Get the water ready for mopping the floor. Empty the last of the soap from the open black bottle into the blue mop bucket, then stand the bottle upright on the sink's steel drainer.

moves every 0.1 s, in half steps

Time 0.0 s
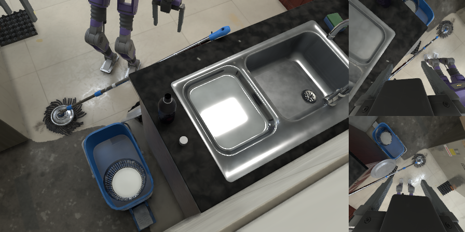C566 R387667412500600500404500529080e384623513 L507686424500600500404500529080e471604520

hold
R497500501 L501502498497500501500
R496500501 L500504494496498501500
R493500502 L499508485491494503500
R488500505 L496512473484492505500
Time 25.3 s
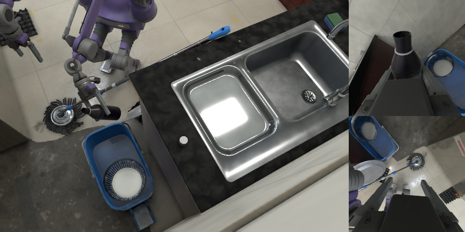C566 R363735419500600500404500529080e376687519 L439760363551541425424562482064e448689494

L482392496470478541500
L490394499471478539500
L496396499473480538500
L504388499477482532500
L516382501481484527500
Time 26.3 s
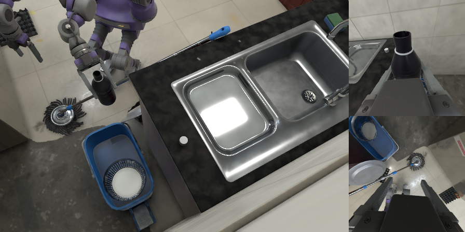C566 R363735419500600500404500529080e376687520 L457705363552541425418501443064e458678508

L625490503497496501500
L627500503
L628504501500498500500
L628504501
L626504501500498500500
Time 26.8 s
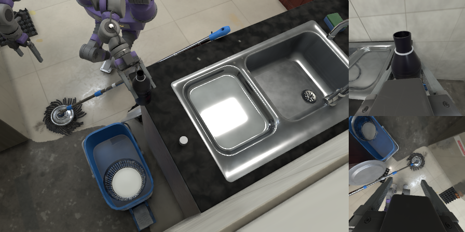C566 R363735419500600500404500529080e376686520 L493704364553541426419500442064e463675514

L625504503500496500500
L625506503
L626506501500498500500
L628504501500498500500
L628504501500496500500
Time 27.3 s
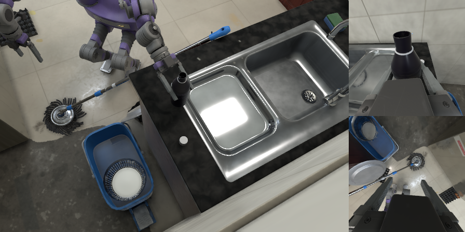C566 R363735419500600500404500529080e376686520 L528706364555541427420499440064e468676510

L625504503
L625504503
L628504501500498500500
L626510501
L619516503501498498500
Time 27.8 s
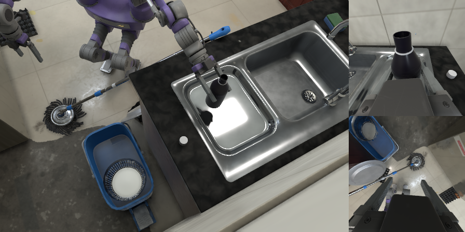C566 R363735419500600500404500529080e376686520 L563708364556541428421499438064e479682501

L598530502
L571544502500498500500
L544546501
L521540500
L508534501
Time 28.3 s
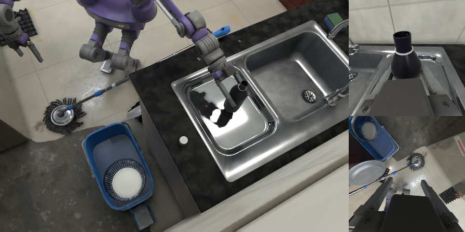C566 R363735419500600500404500529080e376686520 L581718365557541429422500437064e487687495

L504530501
L502526501
L500520500
L500510500
hold
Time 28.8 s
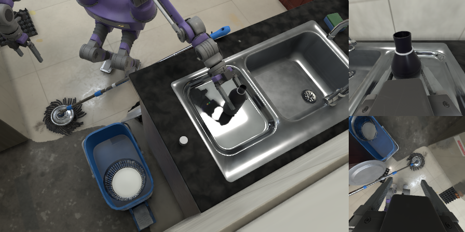C566 R363735419500600500404500529080e376686520 L581724365557541429422500437064e487687495

L500500500
hold
hold
hold
hold
